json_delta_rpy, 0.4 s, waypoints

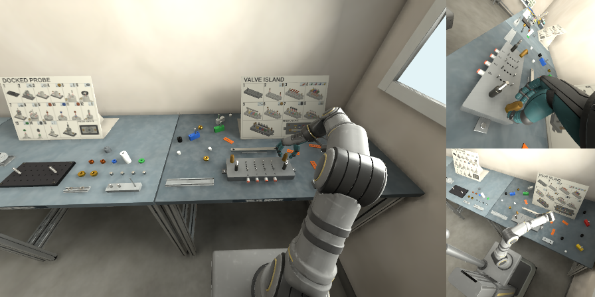R 480 -119 62, 0 -1 -100, 32 95 -1, 27, tips 13 19 105, 18 59 105, 3 58 105. Base. Camera 22 156 552, 72 -2 -69, -3 -100 0

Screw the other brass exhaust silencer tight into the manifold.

{"arm": {"position": {"x": -1.3, "y": -1.5, "z": -1.8}, "rotation": {"roll": 0.4, "pitch": 0.4, "yaw": 32.1}, "thumb": {"thumb_x": 0.1, "thumb_y": 0.0, "thumb_z": 0.0}, "index": {"index_x": 0.7, "index_y": 0.3, "index_z": -0.1}, "middle": {"middle_x": 0.0, "middle_y": 0.6, "middle_z": 0.0}}}
